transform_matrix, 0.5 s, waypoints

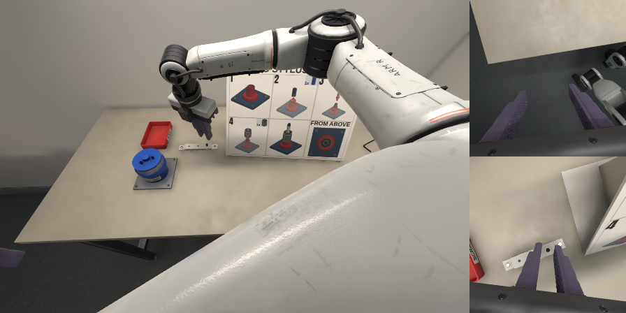R 546 -156 67, 12 -16 -98, -85 -53 -2, 22. L 362 300 173, 0 0 -100, -48 -88 0, 75. Base. Head -30 53. Camera 134 -37 489, 52 -30 -80, -50 -86 0
right matrix: 0.519 -0.847 0.118 0.546 -0.832 -0.532 -0.158 -0.156 0.196 -0.016 -0.980 0.067; gripper: 0.022
left matrix: 0.876 -0.482 -0.001 0.362 -0.482 -0.876 0.001 0.300 -0.001 0.000 -1.000 0.173; gripper: 0.075
base: 0.000 0.000 0.000
head: -0.527 0.926

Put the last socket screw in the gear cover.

right matrix: 0.561 -0.820 0.117 0.543 -0.803 -0.573 -0.163 -0.160 0.201 -0.003 -0.980 0.028
left matrix: 0.876 -0.482 -0.001 0.362 -0.482 -0.876 0.001 0.300 -0.001 -0.001 -1.000 0.173
head: -0.526 0.925
